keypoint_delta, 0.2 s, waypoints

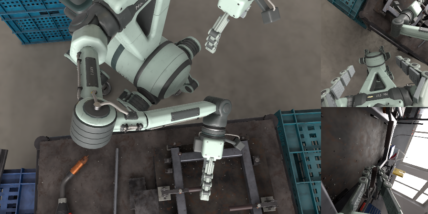R 123 829 41, -11 45 -88, -6 -89 -45, 11. L 159 592 403, 0 100 0, -63 0 -77, 116. Camera 919, 0 94 33, 100 0 0

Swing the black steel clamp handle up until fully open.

R497482499502489495502509505 L498498503500501499500501499
